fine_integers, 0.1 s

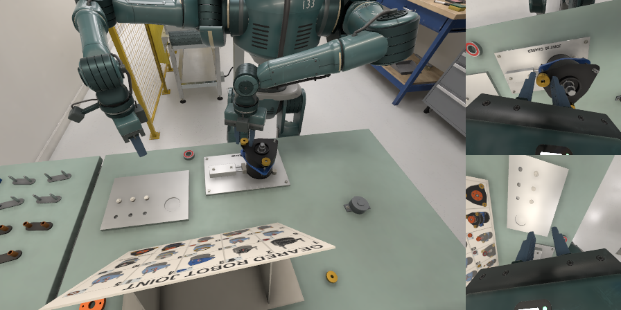R 450 -388 192, 1 0 -100, -80 -59 0, 33. L 355 -104 127, 0 1 -100, 22 98 1, 31. Base. Camera 825 -118 605, -65 -3 -76, -4 100 -1
45015,-38765,19206,-28037,14158,-145,3337,35529,-10407,12690,-3435,-31220,-118,3081,0,0,0

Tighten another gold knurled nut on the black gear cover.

45019,-38767,19211,-28034,14158,-147,3337,35524,-10403,12690,4365,-31164,-54,3081,-8,-13,0
